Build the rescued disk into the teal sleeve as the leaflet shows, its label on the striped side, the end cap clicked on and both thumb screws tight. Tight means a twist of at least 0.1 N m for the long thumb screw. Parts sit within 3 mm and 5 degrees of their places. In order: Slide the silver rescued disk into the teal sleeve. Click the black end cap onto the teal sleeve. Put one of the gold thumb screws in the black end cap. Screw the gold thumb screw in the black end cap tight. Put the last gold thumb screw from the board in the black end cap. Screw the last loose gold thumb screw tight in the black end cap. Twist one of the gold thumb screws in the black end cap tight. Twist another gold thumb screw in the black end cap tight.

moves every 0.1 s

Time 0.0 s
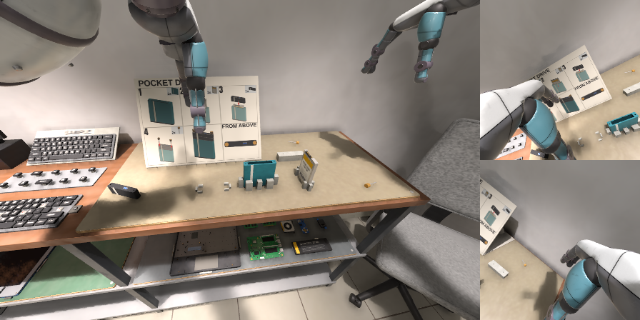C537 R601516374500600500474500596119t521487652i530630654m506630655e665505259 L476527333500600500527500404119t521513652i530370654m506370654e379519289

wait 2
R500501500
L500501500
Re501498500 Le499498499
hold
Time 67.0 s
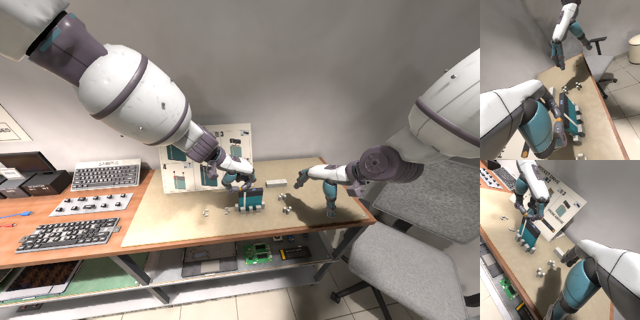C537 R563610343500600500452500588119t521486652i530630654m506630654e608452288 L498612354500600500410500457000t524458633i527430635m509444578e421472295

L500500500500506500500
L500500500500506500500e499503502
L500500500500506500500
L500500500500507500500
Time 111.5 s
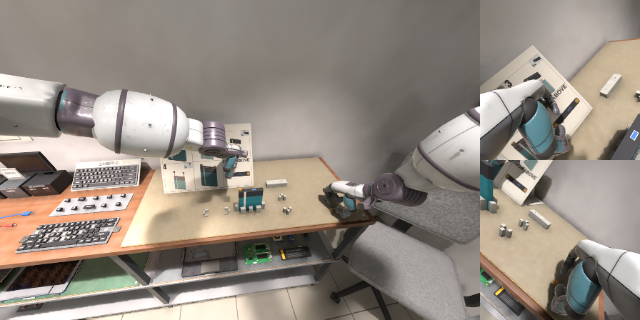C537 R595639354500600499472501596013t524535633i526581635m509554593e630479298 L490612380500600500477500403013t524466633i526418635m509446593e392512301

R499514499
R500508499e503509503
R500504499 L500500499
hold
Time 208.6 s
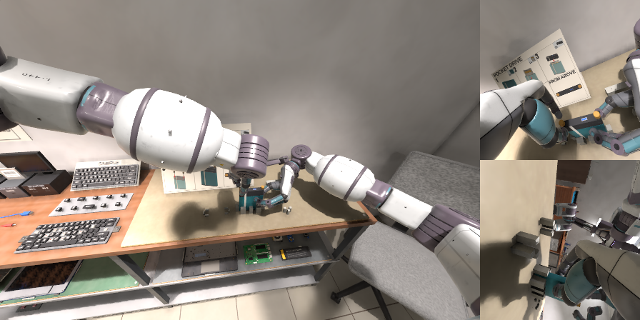C537 R518626355408538490511500401010t522542653i531572654m506573654e632596302 L498608353501600500539499408008t522462653i523421654m509446592e404508307

Lt500499500i500501500m500499500
Lt500500501i500499501
Lt500499500i500499500
Lt501484495i502515495m500500497
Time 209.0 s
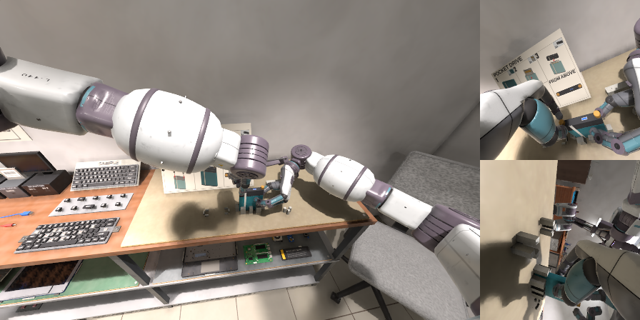C537 R518626355408538490511500401010t522542653i531572654m506573654e632596302 L498608353501600500539499408003t522458652i524425653m509445592e404509307

Lt503473490i505526490m500501496
Lt500502501i499494502m499500501
Lt501492498i500504499m500500501
Lt502480493i501517494m500500497
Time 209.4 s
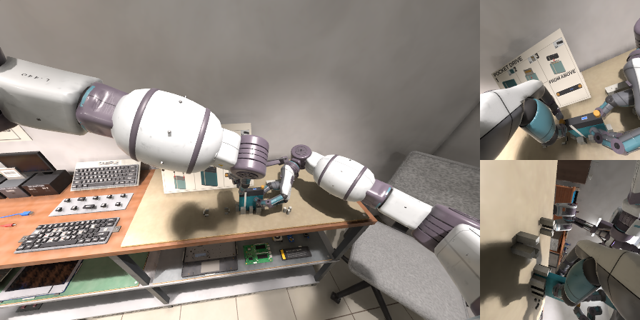C537 R518626355408538490511500401010t523542653i531572654m506572654e632596302 L498608353501600500539500408000t522456652i525426653m508446591e404508307

L500500501500502501500t503473489i504524489
L500500501500511501500i504523490m500500496
L500500501500521500500t504473489i504524490m500500496
L500500500500529499500m500500496
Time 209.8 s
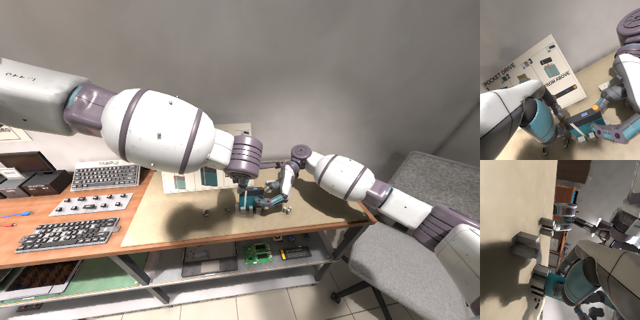C537 R518626355408538490511500401010t523542653i531572654m506573654e632596302 L498608354499600500521500402000t518451650i531431653m509446585e401508305

L501501500500533499500t506474490i501524490m500500496e471500484
L504500499500533499500t507482493m500500496
L504500498500529499500i494516492
L504500495499520499500t503495498i491514493m500499497
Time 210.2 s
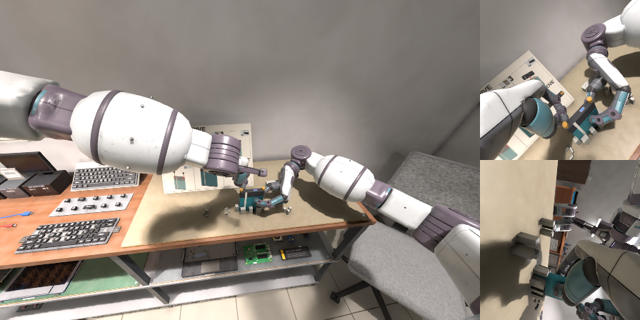C537 R518626355408537490511500401010t522543652i531572654m506574654e632596302 L498609355499600501480501402000t521432644i535437651m509445581e391508299

L502500494499511499500
R501499499500500500500 L499500501500497500500t505494498i496519491
L498500502i499521490
Li500520490
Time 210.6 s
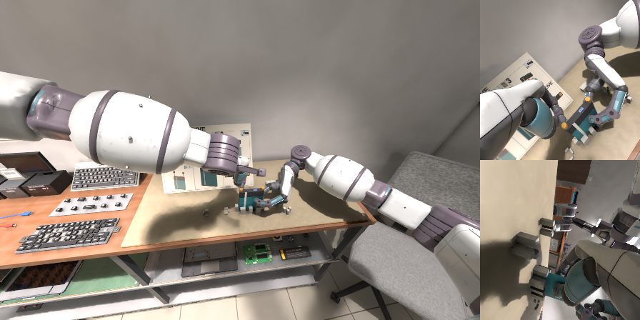C537 R517626355408537489511500401010t522542652i531572654m506573654e631596302 L498608355499600501480500402000t516433644i530438651m508444579e390509299

Lt508491497
Li500518491
hold
Lt507519509i496488504m500502506
L500500498500499500500t505524508i497488504m500502510
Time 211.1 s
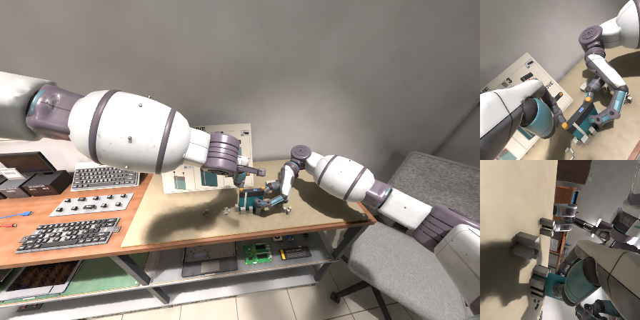C537 R518626355408537490511500401010t522542652i531572654m506573654e631596302 L498608355499600501480501402000t514434645i528438651m508444579e390508299

L500498498500497500500t507526507i497486503
L500495499500494500500t506523505i497486502m500500508
L501493499500488500500t506514502i498492500m500500505
L502492499500482500500t505509501m500500503
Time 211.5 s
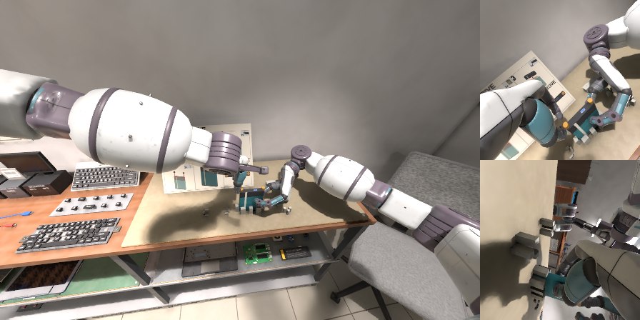C537 R518626355408538490511500401010t522542652i531572654m507573654e632596302 L498607355499600501489501401010t520463653i523421655m508446592e391508300

L502494498500477500500t502503500e520494510
L501497497500475500500t500499500e523496512
L501500496500474500500t499498500
L501503496499476500500
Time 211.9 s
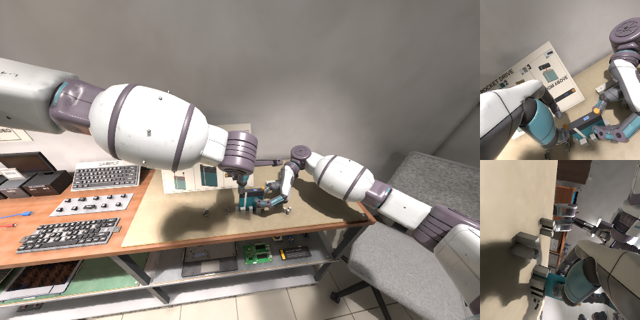C537 R518627355408537490511500401010t522542652i531572654m507573654e631596302 L498605354501600500522500402013t522465654i523420655m508446593e399507304

L501505498500482500500
L501507499500489501500
L500507499500495501500
L500504499
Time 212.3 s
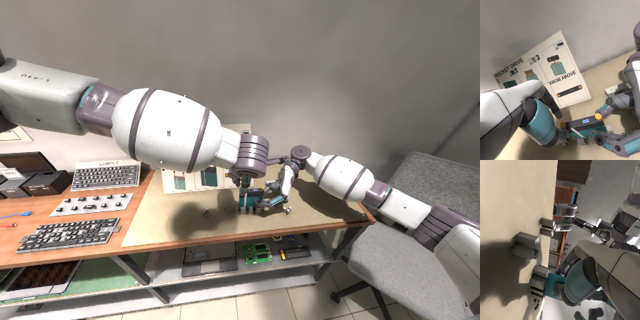C537 R518626355408537490511500401010t522542652i531572654m507573654e631596302 L498608353501600500539500408012t522465654i523420655m508446593e404509307

L500502499
hold
hold
L502500499t500498500i500501500
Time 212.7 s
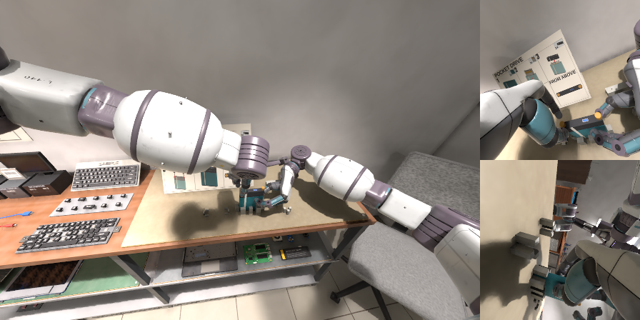C537 R518626355408537490511500401010t522542652i531572654m507573654e631596302 L498608353500600500539500408012t522465654i523420655m508446593e404509307

L504500498
hold
hold
L500500499
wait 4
L500499499t499498500i500502500
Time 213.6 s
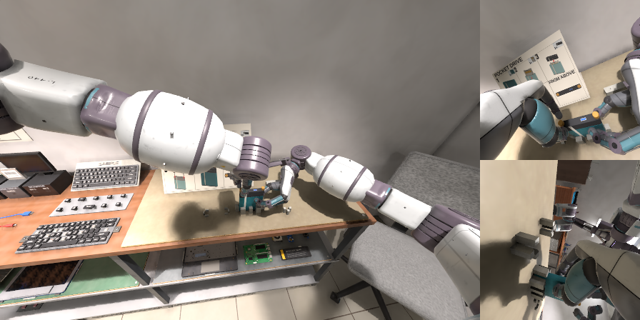C537 R518626355408537490511500401010t522542652i531572654m507573654e631596302 L499608353500600500539500408010t522463654i523420655m508446593e405510308

Lt499494500i500505500
Li501505500
L500500500t500494500i501505500
Lt500494500i500505500
